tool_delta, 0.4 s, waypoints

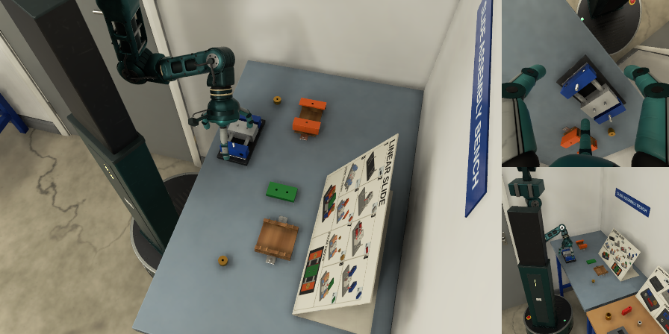R -135 1036 781, 0 100 0, 2 0 100, 132, tips 0 -75 153, 64 37 153, -64 37 153. Base. Camera 1128, -5 84 54, 100 6 0

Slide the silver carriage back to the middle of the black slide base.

R480536501500500467483t500504502i493496501m508496501 B500500500
